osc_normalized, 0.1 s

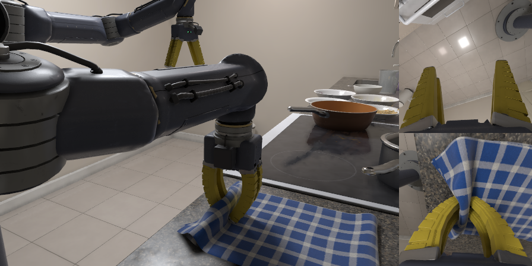R 645 -181 918, 0 0 -100, 89 -46 0, 5. L 542 520 1128, 0 0 -100, -78 -62 0, 110. Camera 577 -698 1226, 2 96 -28, 100 -2 1

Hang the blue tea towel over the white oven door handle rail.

[-0.003, 0.010, 0.032, 0.000, 0.000, 0.000, 0.94, 0.000, 0.000, 0.000, 0.000, 0.000, 0.000, -1.00]
